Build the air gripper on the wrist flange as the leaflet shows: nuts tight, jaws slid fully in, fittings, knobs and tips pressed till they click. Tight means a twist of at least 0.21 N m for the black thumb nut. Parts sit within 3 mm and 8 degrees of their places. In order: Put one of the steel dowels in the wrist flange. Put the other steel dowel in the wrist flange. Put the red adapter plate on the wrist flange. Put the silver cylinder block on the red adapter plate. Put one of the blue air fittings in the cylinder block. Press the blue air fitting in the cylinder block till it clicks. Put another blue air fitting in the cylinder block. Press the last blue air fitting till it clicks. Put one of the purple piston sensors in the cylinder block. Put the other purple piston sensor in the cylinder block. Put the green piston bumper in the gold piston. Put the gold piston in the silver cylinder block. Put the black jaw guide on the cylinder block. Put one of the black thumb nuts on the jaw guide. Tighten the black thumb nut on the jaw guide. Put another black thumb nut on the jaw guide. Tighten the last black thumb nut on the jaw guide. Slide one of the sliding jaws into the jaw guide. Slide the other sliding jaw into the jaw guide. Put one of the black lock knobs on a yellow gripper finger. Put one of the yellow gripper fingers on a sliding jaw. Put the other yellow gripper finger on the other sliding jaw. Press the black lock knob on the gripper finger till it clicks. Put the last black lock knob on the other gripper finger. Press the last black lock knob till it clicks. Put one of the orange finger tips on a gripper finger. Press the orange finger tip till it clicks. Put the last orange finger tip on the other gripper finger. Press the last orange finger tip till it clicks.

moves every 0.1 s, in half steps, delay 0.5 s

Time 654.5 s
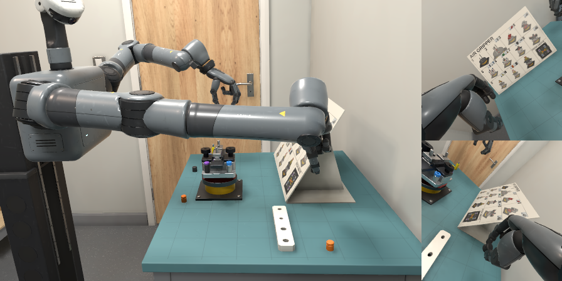C516 R558577453517598504530491595002t517534623i525560624m506545564r486543556e461534437 L509558577500600500400500509041t517482624i526424625m506424625r487460566e414508637

R518458491514522493500e477472440
R517456487514528491500e470470437
R516454483516530489500e464466434
R513454478515532487500e460456437
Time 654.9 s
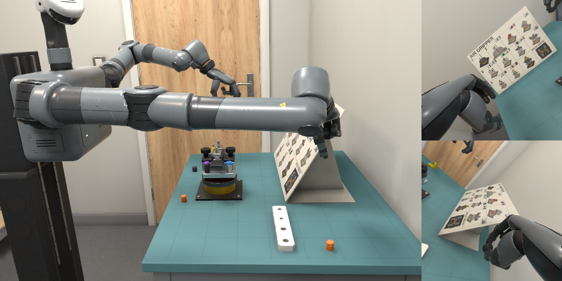C516 R565567455523597511542480589002t516534623i525560624m506545564r486543556e462531438 L509558577500600500400500509041t517482624i526424625m506424625r487460566e414508637

R507458473515534485500t506519494i498480492e459448441
R504464470515536485500e455448448
R501472465513536484500e454452456
R497480463511534484500e456458463
